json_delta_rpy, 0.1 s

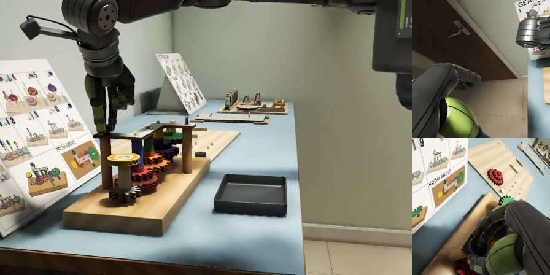R 563 -298 971, 0 0 -100, -37 -93 0, 24, tips 16 29 124, 24 67 125, 6 67 125, -10 40 65, -21 39 59. L 425 -45 1272, 0 0 -100, -100 0 0, 96, tips 15 12 123, 21 -106 124, 4 -106 125, -13 -107 122, -28 -104 102. Base. Camera 665 493 1108, -35 -91 -20, -93 36 0

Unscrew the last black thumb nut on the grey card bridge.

{"right": {"position": {"x": -0.5, "y": -0.4, "z": 0.0}, "rotation": {"roll": 0.0, "pitch": 0.0, "yaw": 11.4}, "grip": 0.08, "thumb": {"thumb_x": 0.2, "thumb_y": 1.9, "thumb_z": -0.4}, "index": {"index_x": 0.0, "index_y": -1.4, "index_z": -0.5}, "middle": {"middle_x": -0.1, "middle_y": -1.6, "middle_z": -0.6}}}
